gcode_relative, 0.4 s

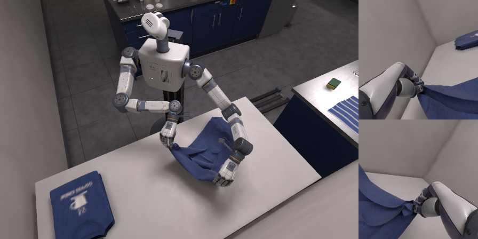R 522 206 208, 44 13 -89, 90 -11 42, 0, tips 14 36 126, 20 51 126, 3 51 127, -13 46 122, -28 49 109. L 639 493 208, 37 -25 -89, -89 16 -42, 0, tips 16 -40 125, 22 -51 126, 4 -48 126, -12 -47 122, -28 -49 110. Base. Camera 1000 416 1183, -56 -18 -81, -31 95 0

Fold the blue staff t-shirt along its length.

T1 G91 G1 X-7.7 Y-17.5 Z-3.1 A0.3 B0.7 C-4.8 S0.0
T2 G91 G1 X13.8 Y-27.0 Z-2.4 A-0.3 B0.5 C-5.7 S0.0
